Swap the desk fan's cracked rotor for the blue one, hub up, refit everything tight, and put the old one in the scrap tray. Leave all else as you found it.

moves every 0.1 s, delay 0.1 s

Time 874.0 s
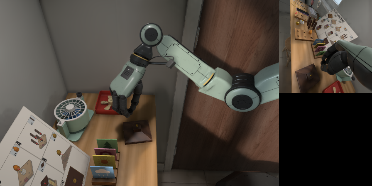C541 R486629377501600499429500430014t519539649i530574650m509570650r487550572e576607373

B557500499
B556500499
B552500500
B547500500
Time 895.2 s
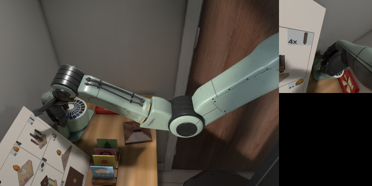C541 R425640374498600497430501572027t519533649i531579650m508579650r487548579e530612351

R501500500500480501500
R500499500500476501500
R500500501500472500500
R500500501500469500500
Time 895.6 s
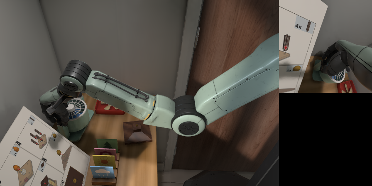C541 R425640374499600498412500548027t519533649i531579650m508579650r487548580e533614355

R500500501499467501500
R500499501499466501500
R501499501500466501500
R501500501500465500500
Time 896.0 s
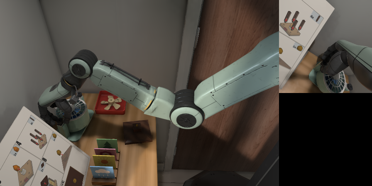C541 R425640374499600498400500500027t519533649i531579650m508579650r487548580e534613362

R500500501499466500500
R499499500499468500500
R499499500500471500500
R500500501500474500500
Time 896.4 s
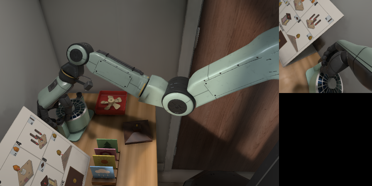C541 R425640375500600498413499451027t519533649i531579650m508579650r487548580e528606370

R500500501500479500500
R500499500500484499500
R500499500500491499500
R500500500500497499500
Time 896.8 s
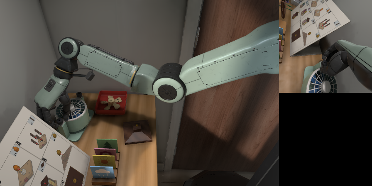C541 R425640376501600499434500425027t519533649i531579650m508579650r487548580e521596374

hold
hold
Rt500502500i500496500m500498500
Rt500505500i500493500m500494500
Rt500505500i500493500
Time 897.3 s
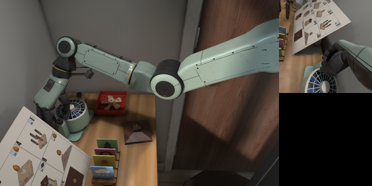C541 R425640376502600499436501423026t519534649i531579650m508579650r487548580e520595374

Rt500505500i500493500m500494500
Rt500505500i500498499m500494500
Rt500500499m500497500
Rt501504499i499495499m500498499r500500499
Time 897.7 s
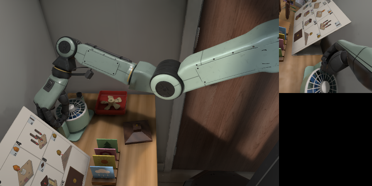C541 R425640375502600499436501423015t519539649i531572651m508572651r487548580e520595374

R500500500m500499498r500500497
Ri499495499r500500496
hold
Rr500501497
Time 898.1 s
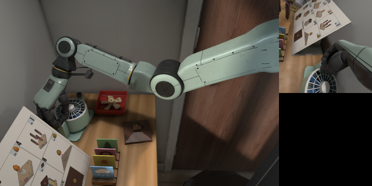C541 R425640375502600499436501423014t519539649i531571651m508572650r487548577e519595374

hold
hold
R500499500500502500500
R500499500500507500500
R500500500501511500500
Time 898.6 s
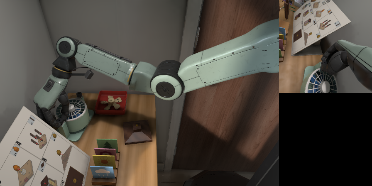C541 R425640375502600499434501425014t519539649i531572651m508572650r487549574e520595374

R500500501501514500500r500500499
R501500500500517500500
R500500500500519500500t500505499r500500499
R500500500500520500500m500498500r500501499
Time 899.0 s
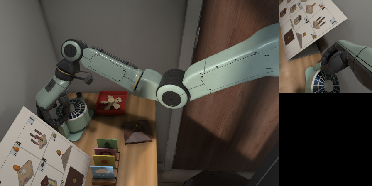C541 R425640375502600499418501442014t519539649i531572651m508573650r487549573e524602371

R501500500500522500500r500501499
R501500500501523500500t501505498m500498499r500500499
R500500500501524500500
R500500500501525500500
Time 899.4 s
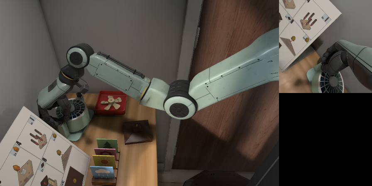C541 R425640375502600499404501474014t519539649i531572651m508573650r487550572e530609367

R501500500500525500500
R500500500500525500500
R500500500501525500500
R501499500501524500500
